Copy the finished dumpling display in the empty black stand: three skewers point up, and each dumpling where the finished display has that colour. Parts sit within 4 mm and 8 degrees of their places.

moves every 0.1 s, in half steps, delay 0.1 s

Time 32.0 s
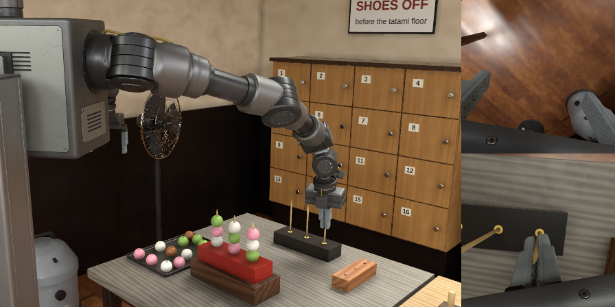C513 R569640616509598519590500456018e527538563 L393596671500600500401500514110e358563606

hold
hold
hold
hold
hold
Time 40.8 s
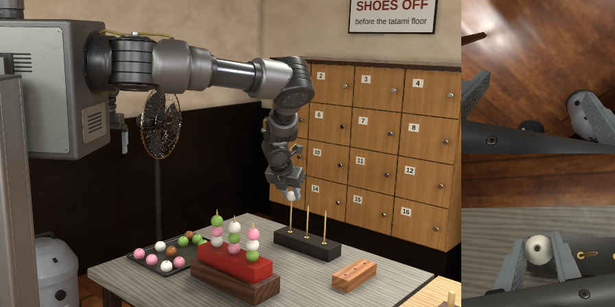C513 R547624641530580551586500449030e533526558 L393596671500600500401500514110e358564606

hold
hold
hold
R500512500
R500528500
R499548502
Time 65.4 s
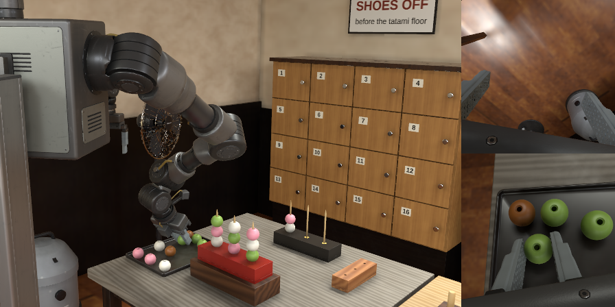C513 R461656630533580550584500445030e495563582 L393596671500600500401500514110e358564606

R536422501
R569432499
R598446497501498498500e582436471
R611456495
R613460496
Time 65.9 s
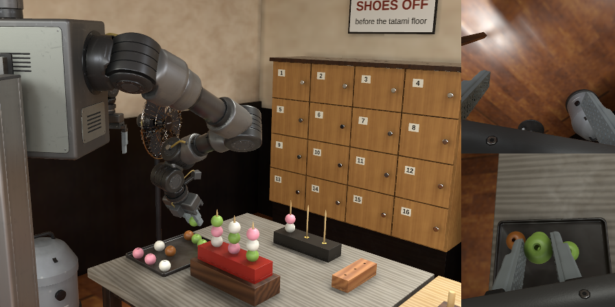C513 R473641630533580551584500446030e508556578 L393596671500600500401500514110e358564606

R612460498499498502500
R613460500
R613462500500498500500
R613464502
R612466504500498500500
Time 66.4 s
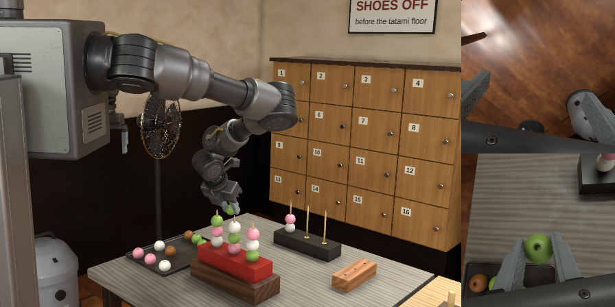C513 R505630630532580551585500447030e529538560 L393596671500600500401500514110e358564606

R612466504e537458443
R611464502500498500500e531460448
R607464505e525466456
R599472510e516478470
R580482515e508486484
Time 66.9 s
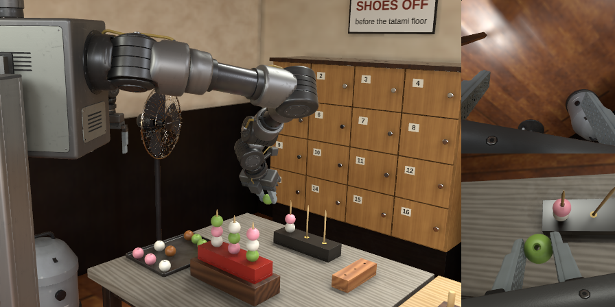C513 R533622631531580551586500448030e536529548 L393596671500600500401500514110e358564606

R554492514
R529498509
hold
R500498500
hold
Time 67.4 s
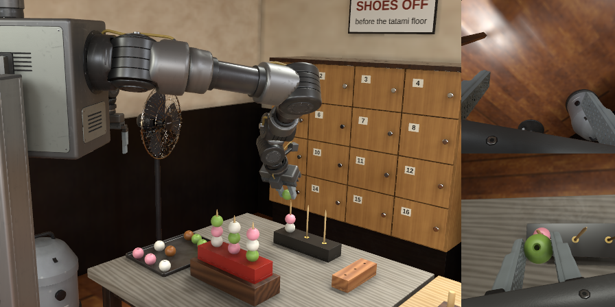C513 R543620634531580551586500448030e537528548 L394596671500600500401500514110e358564606

hold
R506502513
R512504526
R515512534
R513520528
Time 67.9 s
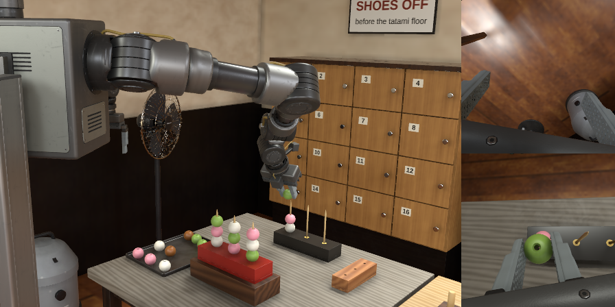C513 R544621636531580551586500448030e536529550 L393596671500600500401500514110e358564606

R509522516
R502520505
R501512498
hold
hold
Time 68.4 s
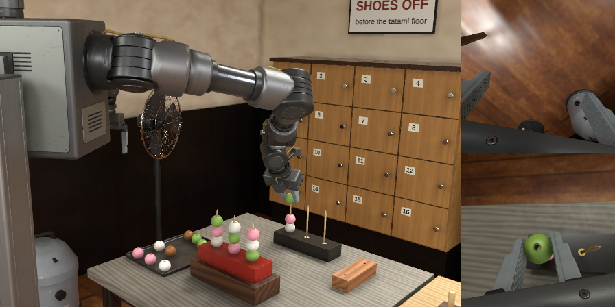C513 R546626640531580551586500448030e533532554 L393596671500600500401500514110e358564606

R498498499500498500500
hold
hold
R500500500
hold
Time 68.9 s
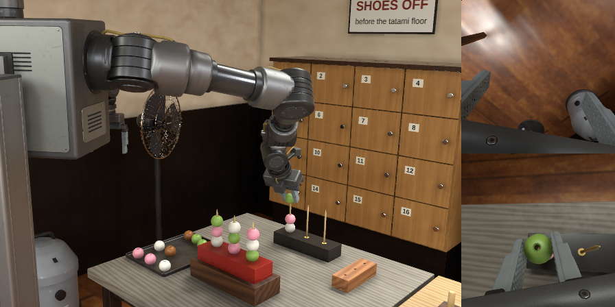C513 R546625640531580552586500449030e534532554 L393596671500600500401500514110e358564606

R499506502
R501518503
R503532503
R503544503
R504540501
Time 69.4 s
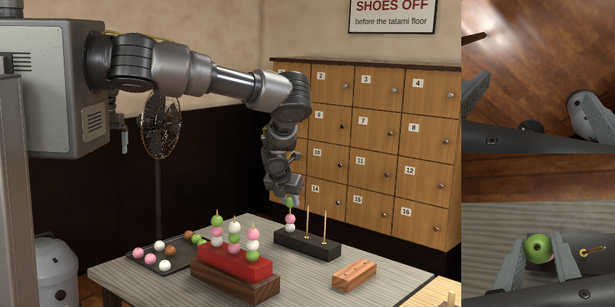C513 R546630641531580551586500449030e532534555 L393596671500600500401500514110e358564606

R502530501
R501514498500500500515
R498504499
hold
hold
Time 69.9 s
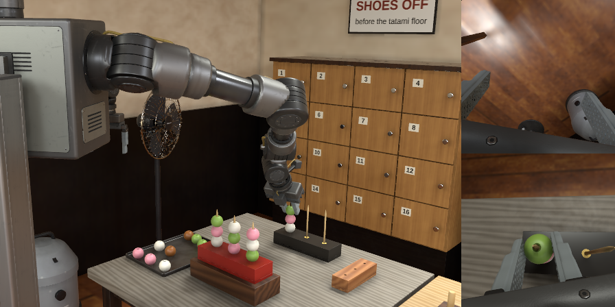C513 R546635641530580551586500449045e530538557 L393596671500600500401500514110e358564606

hold
hold
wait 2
R494490489
R487480478500500500495
R471466459
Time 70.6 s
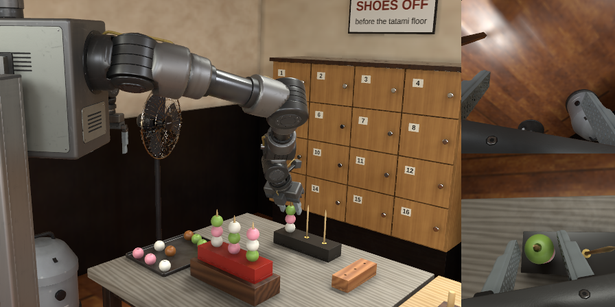C513 R546635640530580551586500449045e531538556 L393596671500600500401500514110e358564606

R452460445502496501500
R422466447502488501500e523472455
R396478458500478500500e514482475
R378492477500472500500
R374502488500470500500
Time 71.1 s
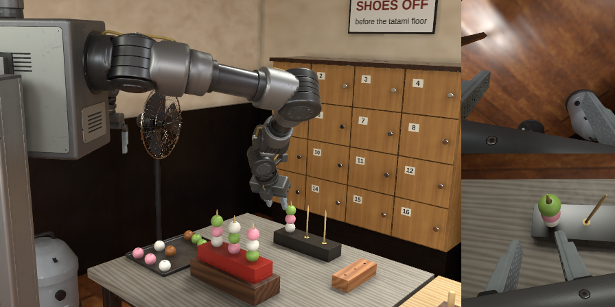C513 R531627629527580554590500456040e537531547 L394596671500600500401500514110e358564606

R372506494500468500500
R371504491500466500500
R371506485500468500500
R371508479500468500500e482520531
R377510479499468502500
